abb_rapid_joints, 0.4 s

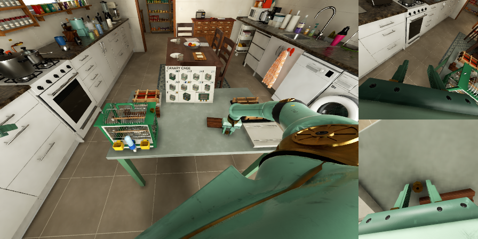R joints 42 64 -80 52 111 -56 38, 348 -596 16, 0 0 -100, 63 78 0, 40. L joints 85 60 -87 101 55 -58 -104, 628 331 376, 82 0 -57, 0 -100 1, 50. Torso joints 437. Base. Head -33 47. Camera 103 -43 694, 57 -36 -74, -54 -84 0
T_ROB_R: MoveAbsJ [42.4,63.7,-80.5,52.2,111.4,-56.2,38.1], vmax, fine, tool0;
T_ROB_R: g_MoveTo 40.3;
T_ROB_L: MoveAbsJ [84.6,59.9,-86.6,100.9,54.9,-57.5,-104.4], vmax, fine, tool0;
T_ROB_L: g_MoveTo 49.7;
Set_torso [437.4];
Set_base [0.0,0.0,0.0];
Set_head [-32.5,47.4];

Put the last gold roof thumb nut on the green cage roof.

T_ROB_R: MoveAbsJ [42.5,63.9,-80.5,52.4,111.3,-56.1,38.1], vmax, fine, tool0;
T_ROB_R: g_MoveTo 0.3;
Set_base [-0.2,-0.1,0.0];
